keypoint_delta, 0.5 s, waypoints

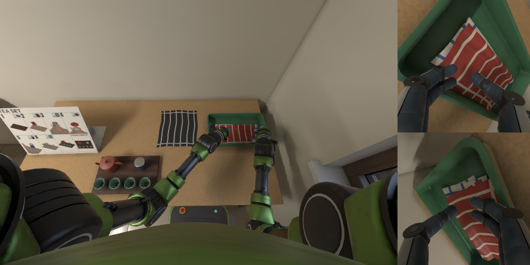R 345 816 441, 10 84 54, -38 53 -75, 20, tips 0 -19 145, 12 18 147, -12 18 146. L 146 817 435, 24 87 43, 73 -45 51, 21, tips 0 20 146, 12 -18 146, -12 -18 146. Base. Camera 1655, 0 88 48, 100 0 0

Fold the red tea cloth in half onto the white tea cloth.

R496455455503504495497506488t500499500i500502500m500502500 L488455457498504495489504492t500501500i500498500m500498500 B500500500
